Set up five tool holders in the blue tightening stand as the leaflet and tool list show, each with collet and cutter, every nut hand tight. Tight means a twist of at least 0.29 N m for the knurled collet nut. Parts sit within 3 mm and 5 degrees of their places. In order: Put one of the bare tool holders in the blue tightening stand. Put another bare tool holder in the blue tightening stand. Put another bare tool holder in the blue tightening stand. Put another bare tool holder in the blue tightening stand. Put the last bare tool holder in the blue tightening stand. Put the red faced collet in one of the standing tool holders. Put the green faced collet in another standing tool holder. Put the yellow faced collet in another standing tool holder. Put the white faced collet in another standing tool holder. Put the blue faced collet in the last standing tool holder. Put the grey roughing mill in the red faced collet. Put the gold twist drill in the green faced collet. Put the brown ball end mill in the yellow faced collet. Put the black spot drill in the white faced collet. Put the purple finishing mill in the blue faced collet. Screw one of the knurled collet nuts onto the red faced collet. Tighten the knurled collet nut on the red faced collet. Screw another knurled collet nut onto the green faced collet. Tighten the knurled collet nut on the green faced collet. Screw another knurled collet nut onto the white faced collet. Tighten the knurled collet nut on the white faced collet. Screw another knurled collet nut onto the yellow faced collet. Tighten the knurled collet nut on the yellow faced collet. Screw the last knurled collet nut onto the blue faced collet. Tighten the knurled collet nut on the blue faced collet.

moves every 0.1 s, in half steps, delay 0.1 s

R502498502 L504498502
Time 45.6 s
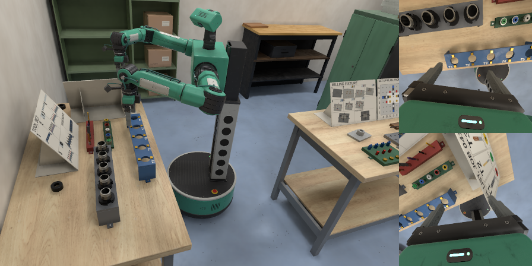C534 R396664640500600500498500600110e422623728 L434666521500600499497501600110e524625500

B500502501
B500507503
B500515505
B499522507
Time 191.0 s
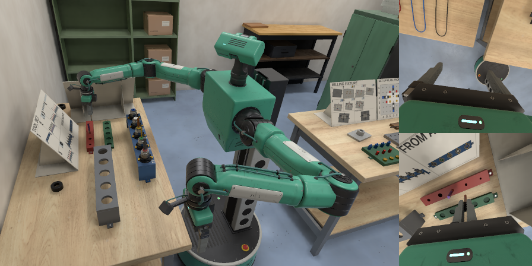C534 R360705593499600500490500599007e442647641 L508666372500600499467501594110e600626379

R601460483500490498500
R603462481500492498500e534482548
R605462481500492498500
R605462483500490498500
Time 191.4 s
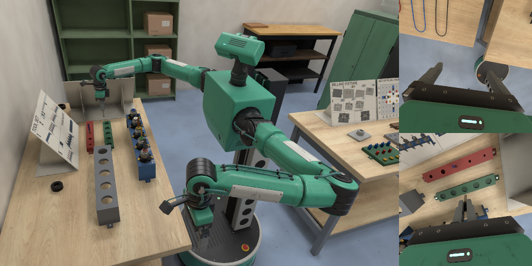C534 R381696589499600500483500599007e450644653 L508666372500600499467501594110e600625379

R603462483498490498500
R603464481498490498500
R603464481500490498500
R603464481500492498500
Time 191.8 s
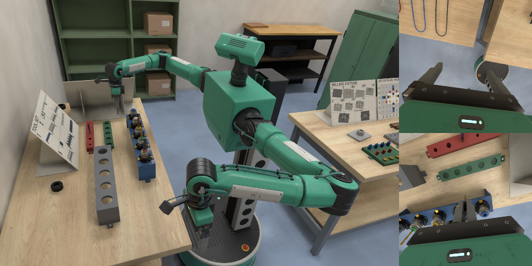C534 R403688585499600500476500597007e457642661 L508666372500600499467501594110e600625379

R599474483500492498500
R587488484500492498500
R557508491500494498500e510494508
R526524495e504498504
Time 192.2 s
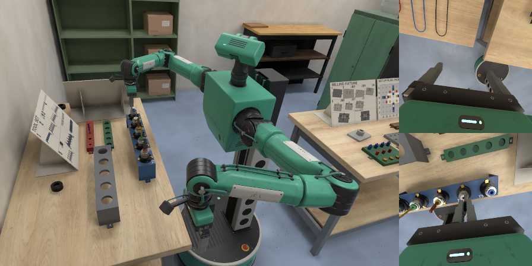C534 R423683582499600500470500595007e462641665 L508666372500600499467501594110e599625379

R508526500498498498500e500504498
R502518502e500508500
R502508502
hold
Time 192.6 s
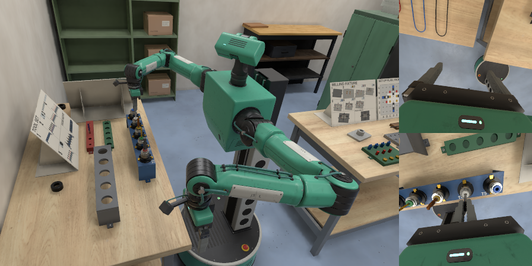C534 R426687581500600500468500595007e463641666 L508666372500600499467501594110e599625379

R502500500
hold
hold
hold
hold
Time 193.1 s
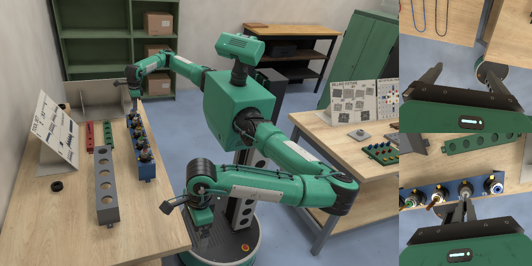C534 R426688581500600499468501595007e463641666 L508666372500600499467501594110e599625379

R502506502502500500500
R502514502
R502518502
R502522502
R502532502
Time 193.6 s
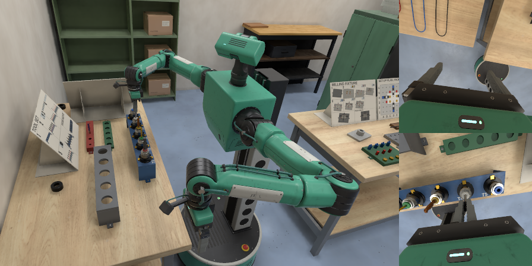C534 R426691581500600501468500595007e462642666 L508666372500600499467501594110e599625379

R502540502
R502536500
R502526500
R502512502
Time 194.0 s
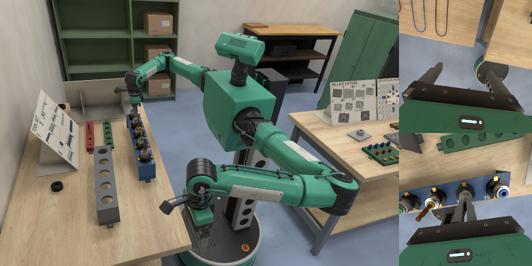C534 R426698581500600501468500595007e463644666 L508666372500600499467501594110e599625379

hold
hold
R502500502500500500517
hold
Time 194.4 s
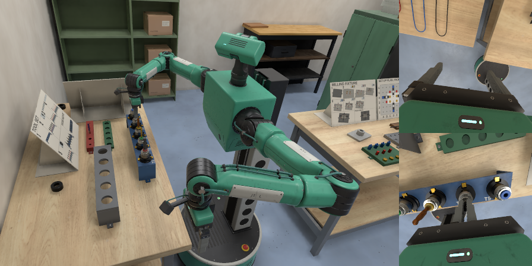C534 R426700581500600500468499595007e463645666 L508666372500600499467501594110e599625379

hold
hold
R502490500
R502474500
